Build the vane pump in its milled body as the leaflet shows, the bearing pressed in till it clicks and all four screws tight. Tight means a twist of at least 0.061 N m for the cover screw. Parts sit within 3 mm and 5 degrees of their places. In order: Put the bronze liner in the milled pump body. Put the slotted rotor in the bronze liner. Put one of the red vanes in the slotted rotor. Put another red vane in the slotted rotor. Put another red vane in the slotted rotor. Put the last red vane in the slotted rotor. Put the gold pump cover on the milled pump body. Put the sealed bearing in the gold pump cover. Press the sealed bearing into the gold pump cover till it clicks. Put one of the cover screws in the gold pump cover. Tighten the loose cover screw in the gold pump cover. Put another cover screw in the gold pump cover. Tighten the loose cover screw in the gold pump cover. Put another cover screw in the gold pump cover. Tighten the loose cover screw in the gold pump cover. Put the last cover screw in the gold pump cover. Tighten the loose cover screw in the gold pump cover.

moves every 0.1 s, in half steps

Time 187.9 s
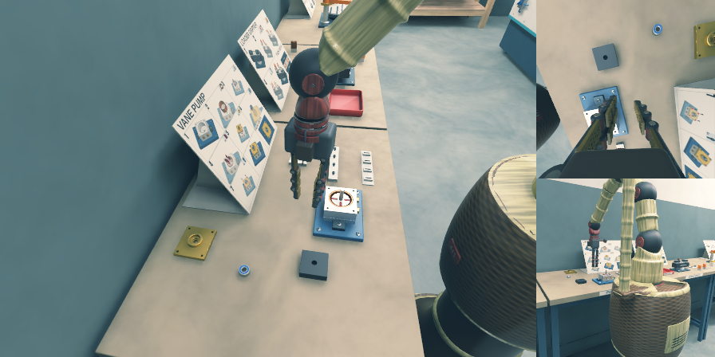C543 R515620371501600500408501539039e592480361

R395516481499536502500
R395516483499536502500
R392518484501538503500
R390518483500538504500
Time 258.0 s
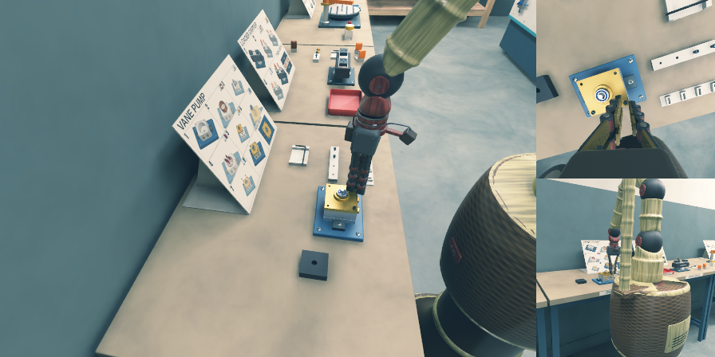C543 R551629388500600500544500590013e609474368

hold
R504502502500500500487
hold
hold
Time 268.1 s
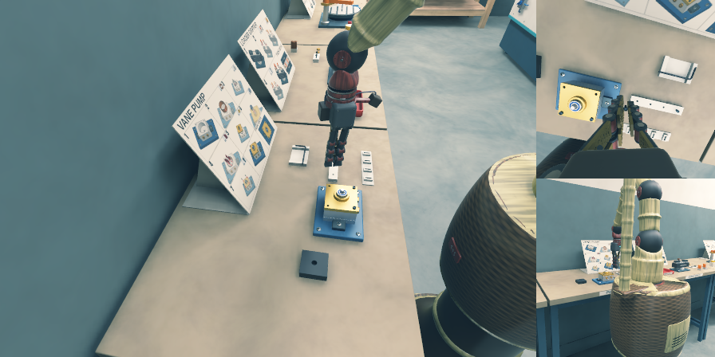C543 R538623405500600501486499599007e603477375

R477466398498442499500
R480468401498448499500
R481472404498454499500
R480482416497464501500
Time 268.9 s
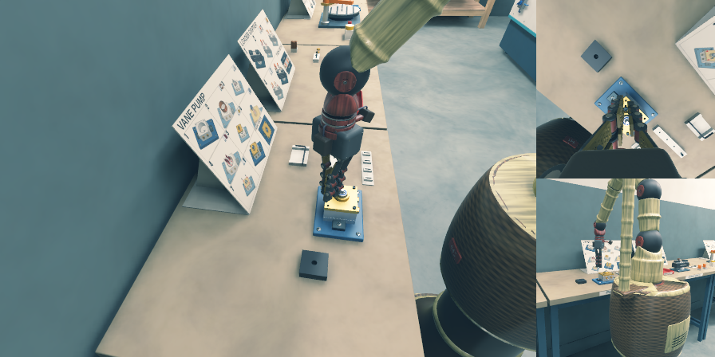C543 R530620373500600500440500580007e602475362

R501520498
hold
hold
R504498502
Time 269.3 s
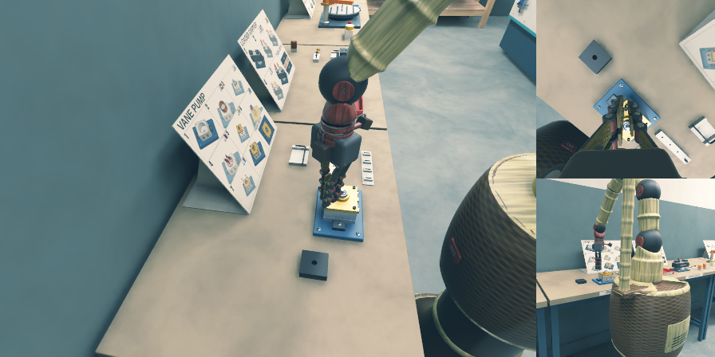C543 R530623373500600500440500580007e601476362

hold
hold
hold
hold
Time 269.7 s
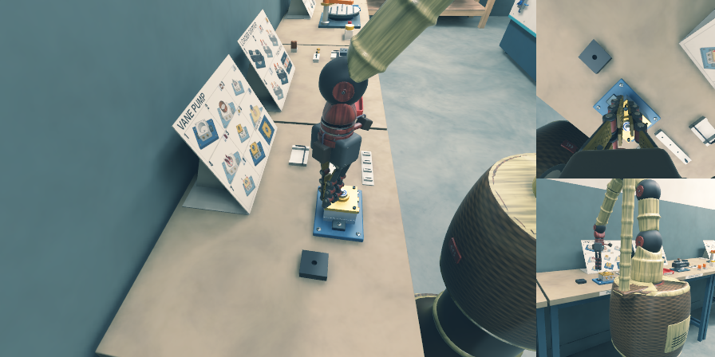C543 R530623373500600500440500580007e600476362

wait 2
R503496503
hold
R503496503
hold
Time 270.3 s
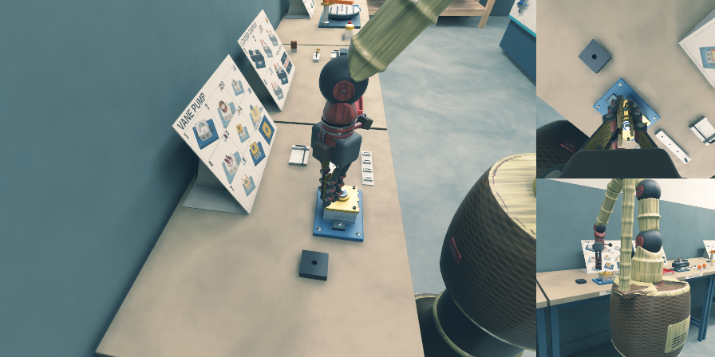C543 R530623373500600500440500580007e600476362

hold
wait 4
R501504503
R501510503
R501512503
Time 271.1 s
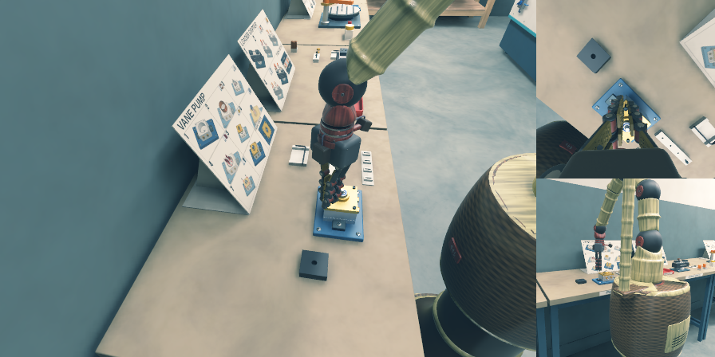C543 R530625373500600500440500580007e599477362

R503510503
R503510503
R504510502
R502508501
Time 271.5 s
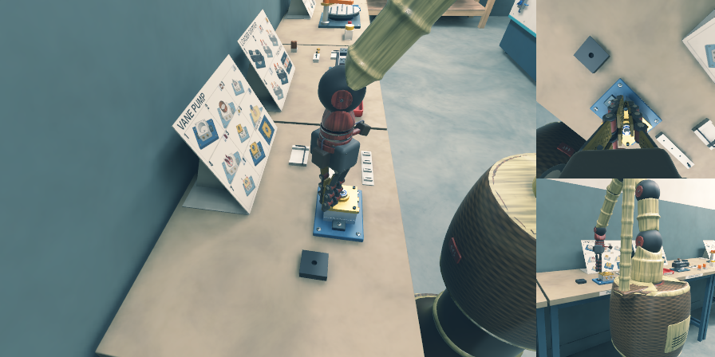C543 R530628373500600500440500580007e598478363

R502508501
hold
hold
hold
R502500501500502500500
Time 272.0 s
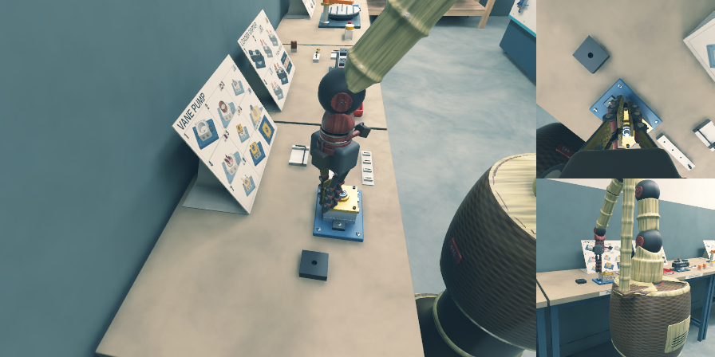C543 R530629373500600500440500580007e597479363

R501500503500516500500
R501500503500536500500
R500500504500560500500
R500500504500576500500
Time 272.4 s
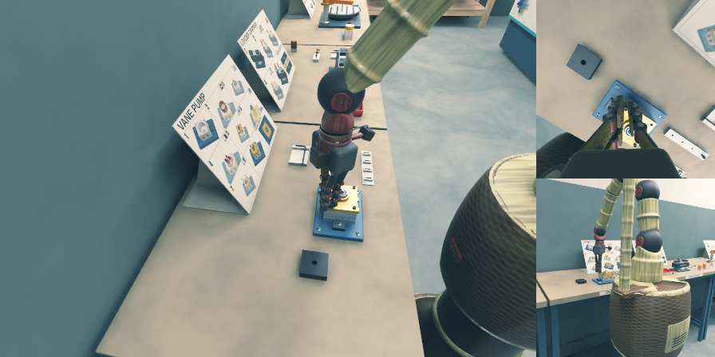C543 R530629374500600500461500592007e597479363

R501500507500584500500
R501500507500588500500
R503500508499588502500
R504500506499586502500
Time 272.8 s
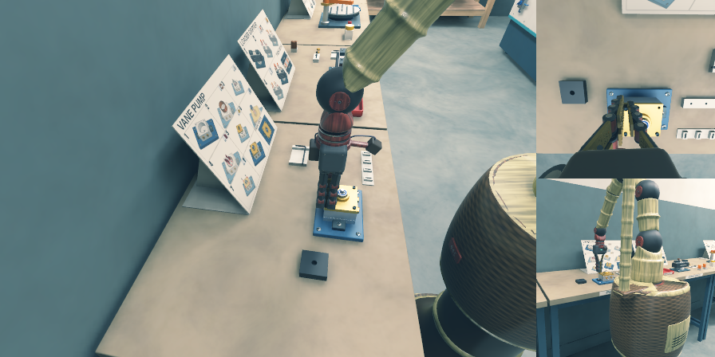C543 R530629374500600500515500599007e597479363

R504500506500586500500
R504500506500584500500
R505498504500570500500
R505498504500552500510
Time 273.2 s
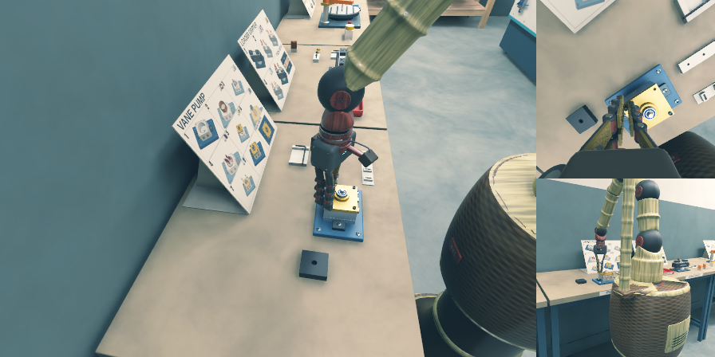C543 R530629375500600500568500573007e597479364

R503498503500528500506
hold
hold
hold
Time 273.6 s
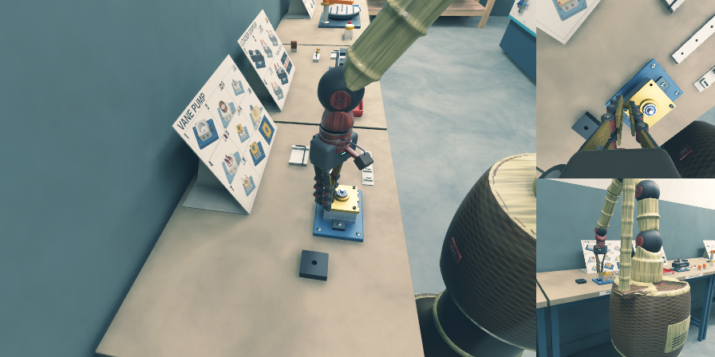C543 R530629376500600500580500560013e597479364

hold
hold
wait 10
R496496498
R493496495
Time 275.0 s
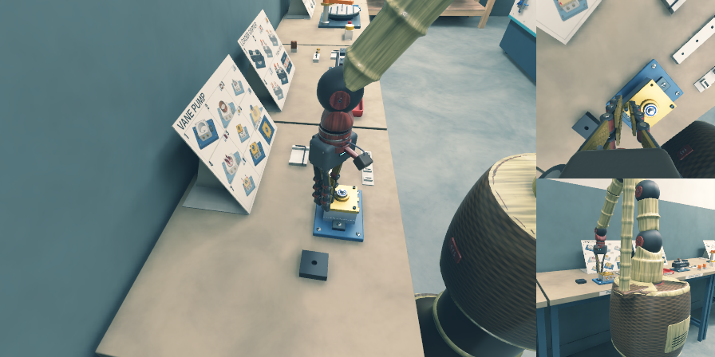C543 R530629375500600500580500560013e597479364

R504496484
R519496475
R530496473
R532498485
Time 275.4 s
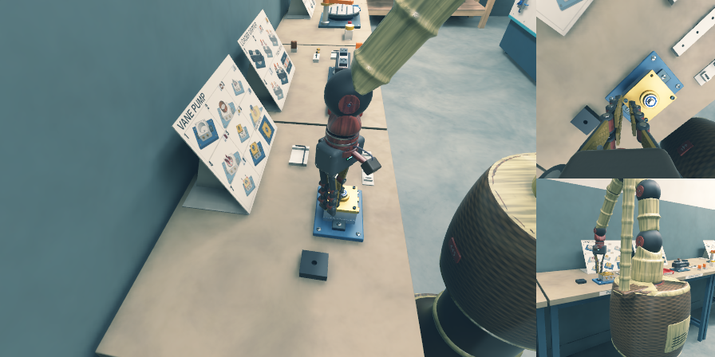C543 R534629371500600500580500560013e599478362

R511498509
R487498532
R475498546
R473498545
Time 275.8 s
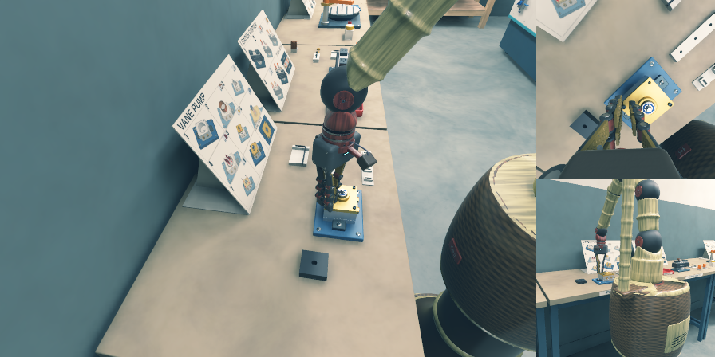C543 R532629375500600500580500560013e598479364

R482496517
R495496485
R512496466
R523496464
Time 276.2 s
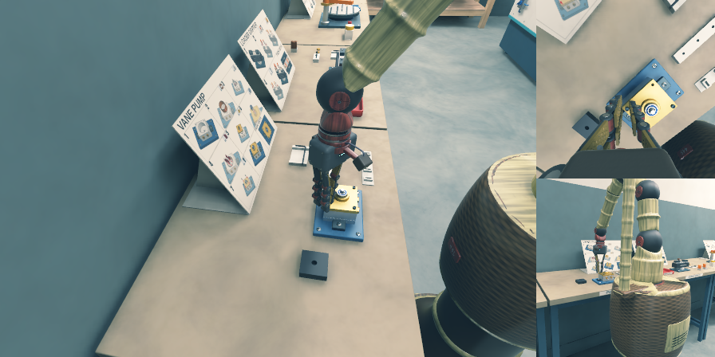C543 R531629374500600500580500560013e597479363

R531496472
R532496485
R511496511
R487498532
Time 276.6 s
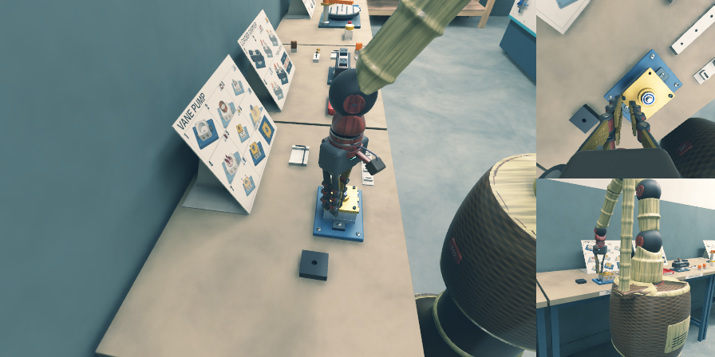C543 R534628372499600500580500560014e600477362

R476498544
R476498544
R482498517
R495498485
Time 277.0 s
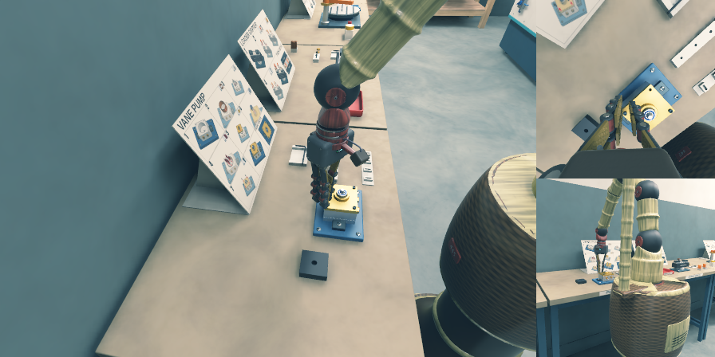C543 R529629378500600499580500560013e596479365

R512496466
R523496464
R531496472
R532498485
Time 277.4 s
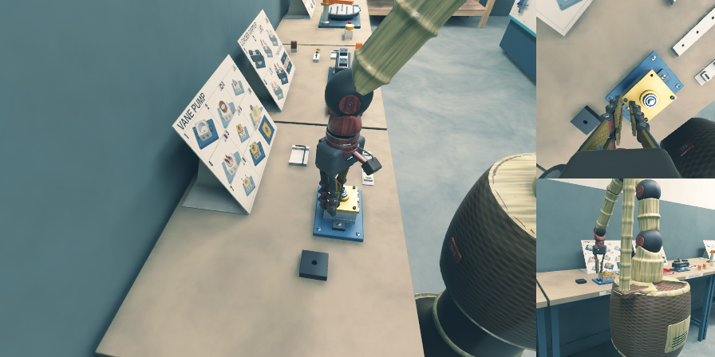C543 R534629371500600500580500560013e599478362

R511498511
R486498533
R475498546
R476498544
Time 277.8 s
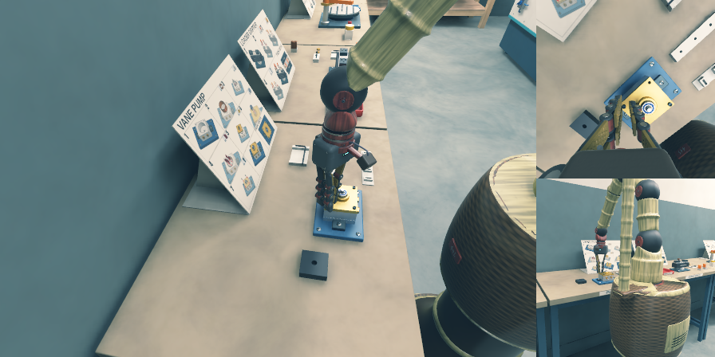C543 R531629376500600500580500560014e598479364

R482496517
R494496487
R509496467
R523496464502500501500
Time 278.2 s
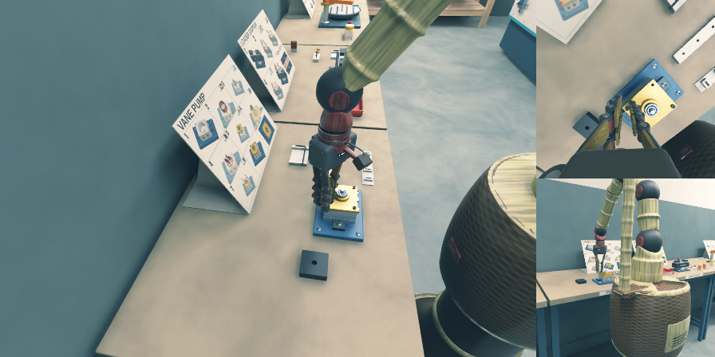C543 R530629375500600500580500560014e597479363

R534496470
R535496484
R511496509
R487498532
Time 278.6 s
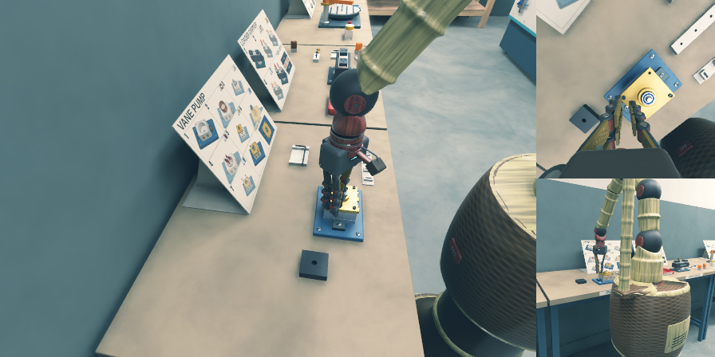C543 R534628372499600500580500560014e600477362

R475500546
R473500545
R482498517
R497498486
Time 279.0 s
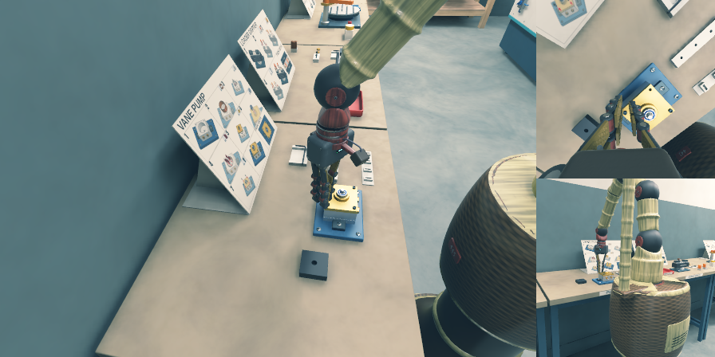C543 R529629377500600499580500560013e597479365

R512496466
R523496464
R531498472
R531500487
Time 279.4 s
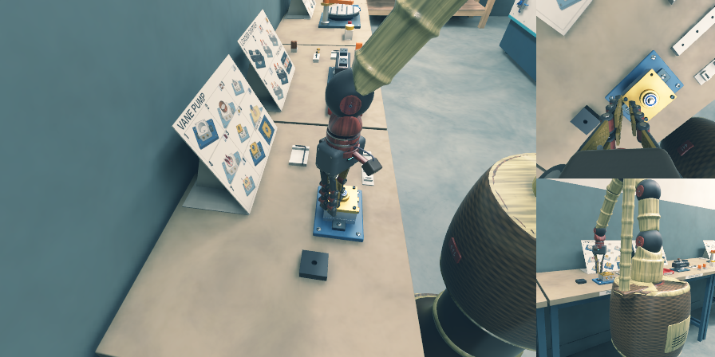C543 R534629371500600501580500560013e599478362

R510498513
R486498533
R476498544
R475498546
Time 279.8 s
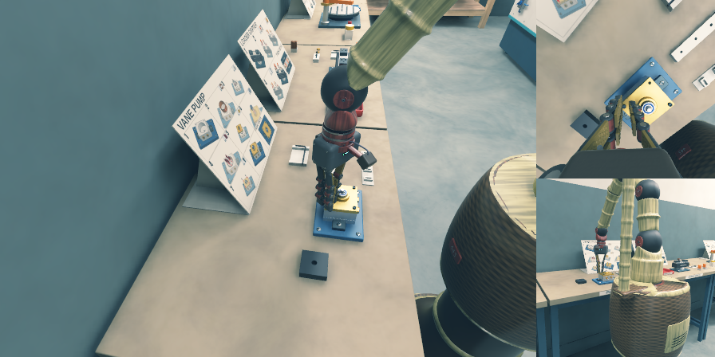C543 R531628376500600499580501560014e598479364

R487498521
R500498496
R508498486
R506496491
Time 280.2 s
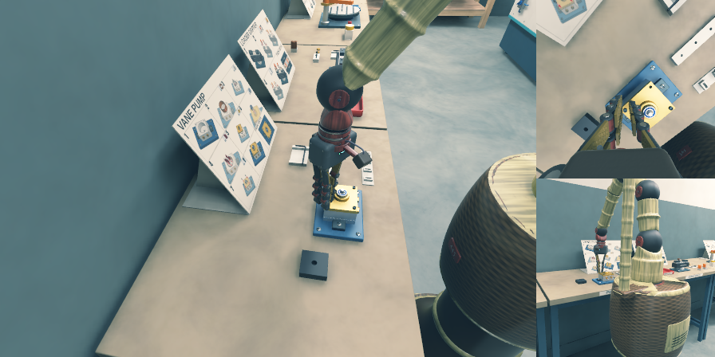C543 R530629376500600500580500560013e597479364

hold
hold
hold
hold
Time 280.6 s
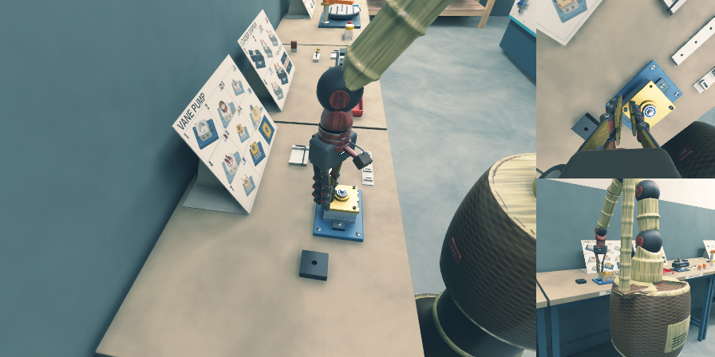C543 R530629376500600500580500560013e597479364

R499496497
R497498492
R506498481
R520498472
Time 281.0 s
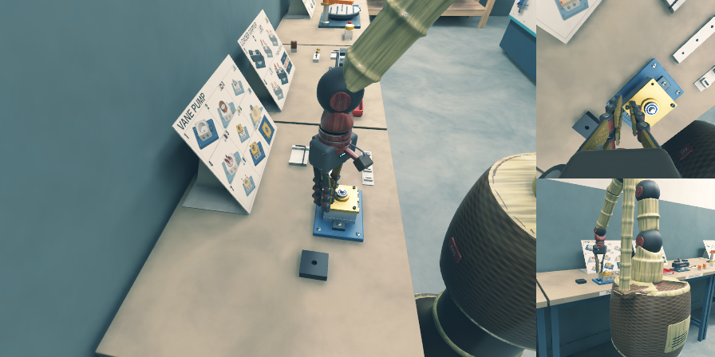C543 R531629374500600501580499560014e597479363

R530498473
R532498485
R513498510
R487496532
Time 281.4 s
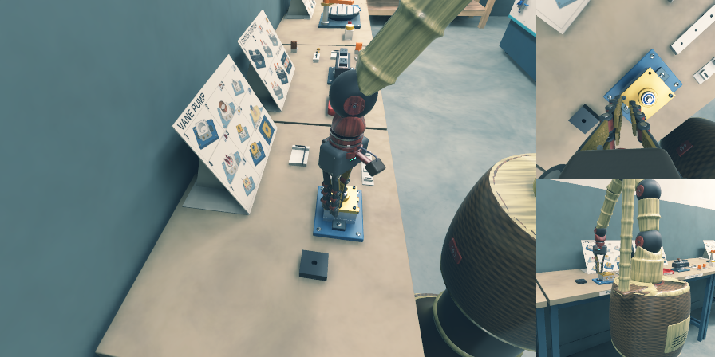C543 R534629372500600501580500560014e600477362

R475498546
R473498545
R483498515
R494498487
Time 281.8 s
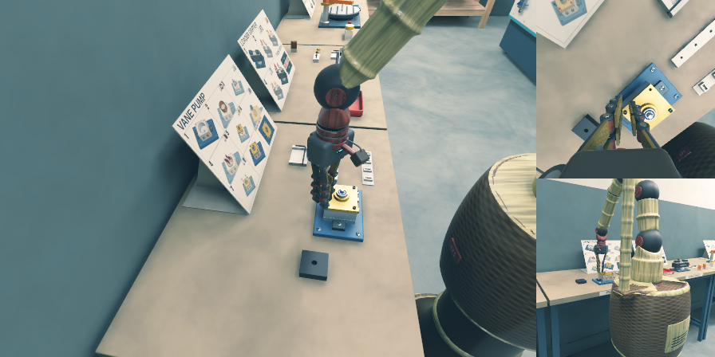C543 R529629377500600499580500560013e596479365

R511498468
R523496464
R534498469
R533498483
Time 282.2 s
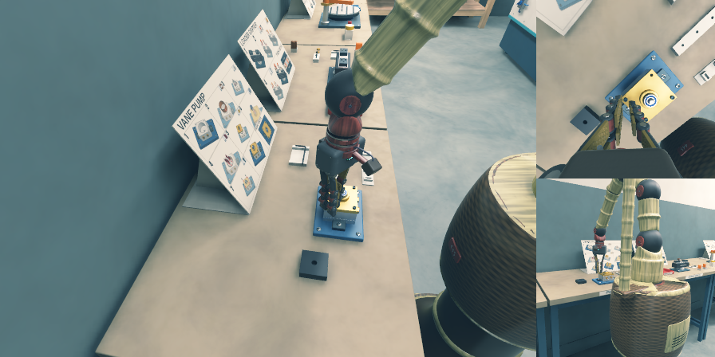C543 R534629371500600501580500560013e599478362

R511498511
R486498533
R475498546
R475498546
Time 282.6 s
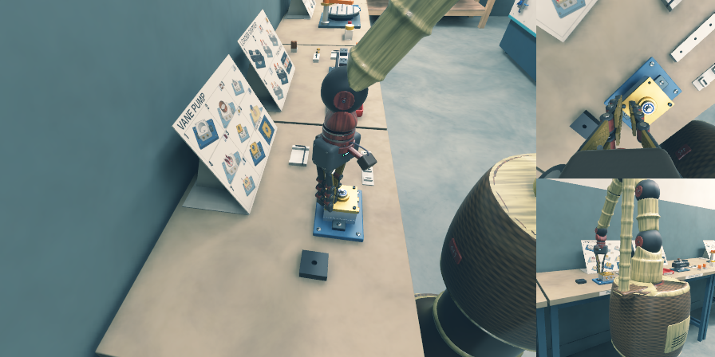C543 R531629376500600499580500560014e598479364

R485498520
R500500496
R514498476
R523496470
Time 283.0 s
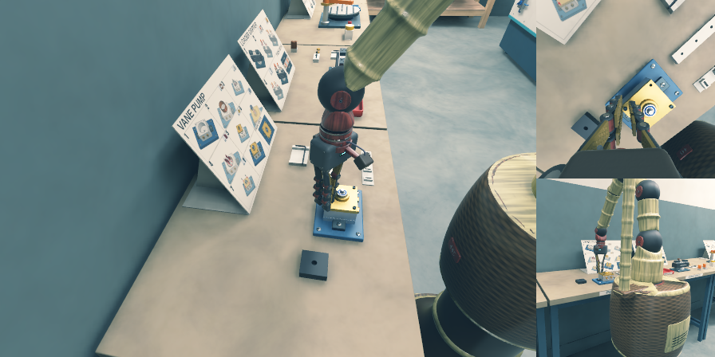C543 R531629375500600500580500560013e597479364

R517498479
R507502492
hold
hold
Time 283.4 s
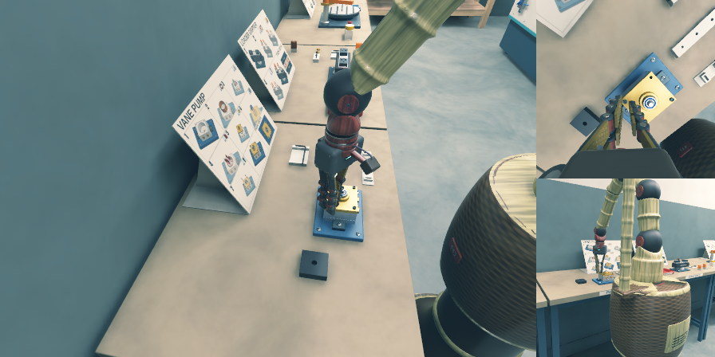C543 R533629373500600500580500560013e598478362

hold
hold
R501500503499500502487
hold
hold
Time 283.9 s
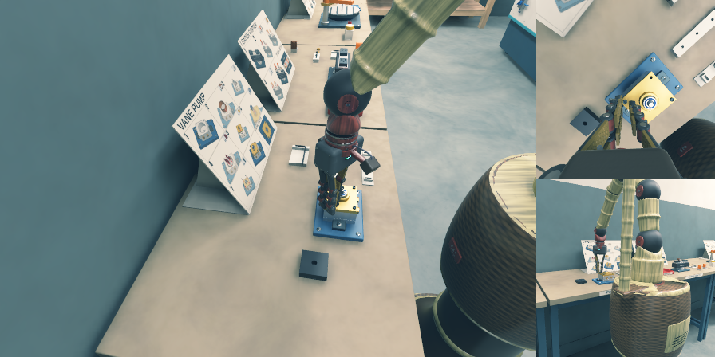C543 R533629373500600500580500560013e598478362

hold
R501500503
hold
hold
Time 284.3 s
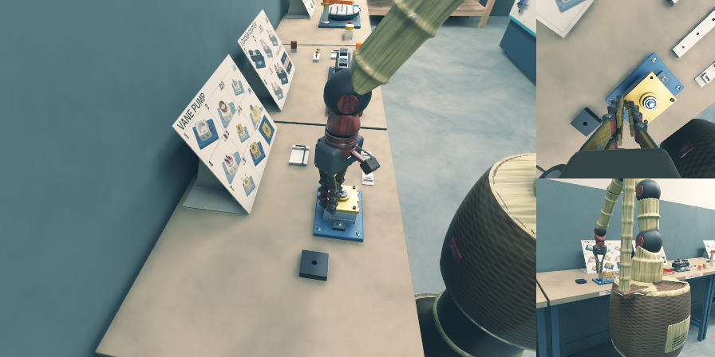C543 R533629373500600500580500560007e598478362

hold
hold
hold
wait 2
R501500503500514500500
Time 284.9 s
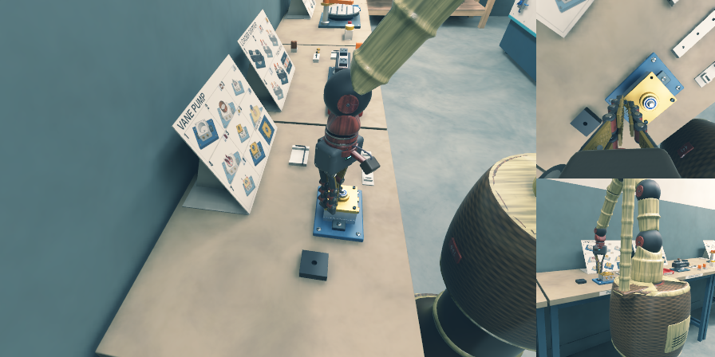C543 R532629373500600500580500560007e598478362

R499500502500530500500
R499500502500546500500
R499500502500558500500
R499500502500564500500
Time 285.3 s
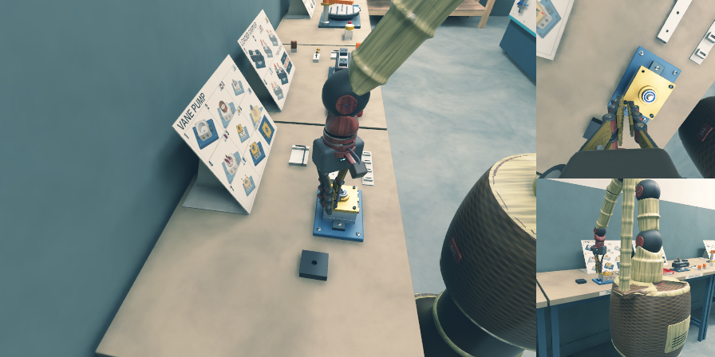C543 R532629373500600501596500528007e598479362

R499500502499564502500
R499500502499564502500
R499500502500564500500
R499500502498554499500
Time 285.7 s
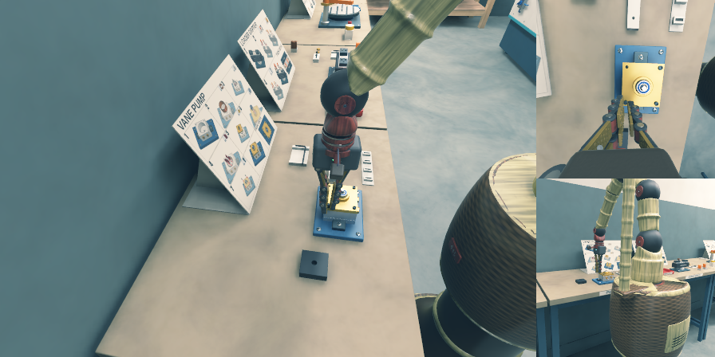C543 R531629373500600501599500488006e598479362

R502500501500538500500
R502500501499522502500
hold
hold
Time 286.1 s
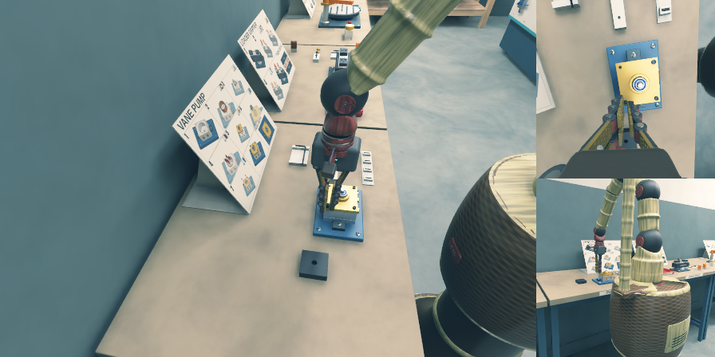C543 R531629373500600501596501471006e598479362

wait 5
R504498502
R504496502498500499510
R504496502500500500507
hold
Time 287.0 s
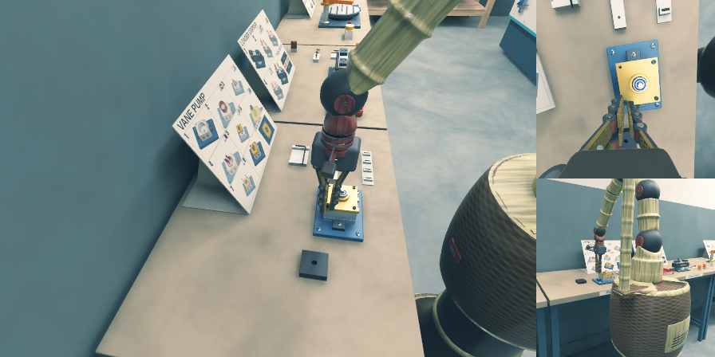C543 R531629373500600500596500471006e598479362

hold
hold
hold
hold
R502488501
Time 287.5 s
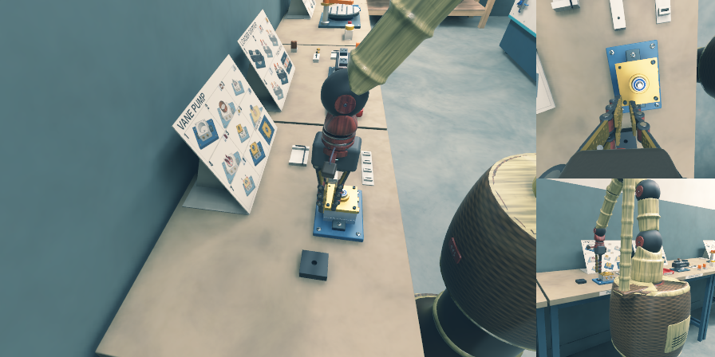C543 R531629373500600501596501471013e598479362

R501476503
R503456508
R508442518
R512442539498498499500
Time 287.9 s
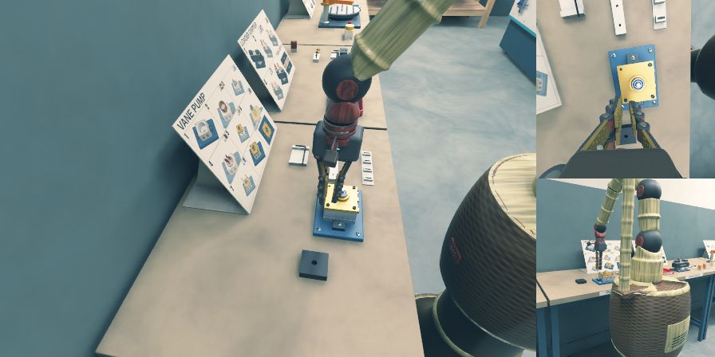C543 R531623374499600501596501471013e603475362

R516456562499494497500
R519484586501490498500
R522506600500486500500
R527520604500484500500
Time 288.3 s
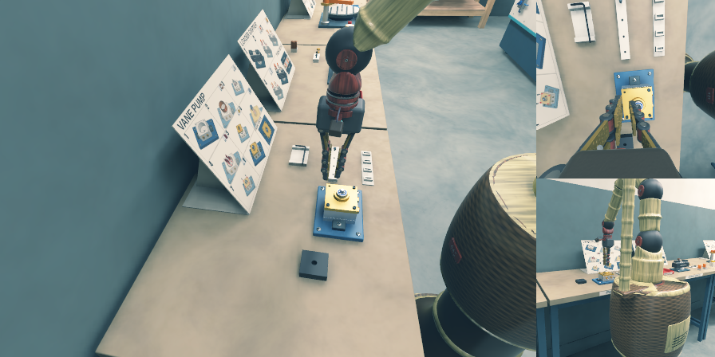C543 R534616388500600500597500476013e606474368

R527522604503482499500
R527522604503480499500
R527522604502478501500
R527522604502478501500
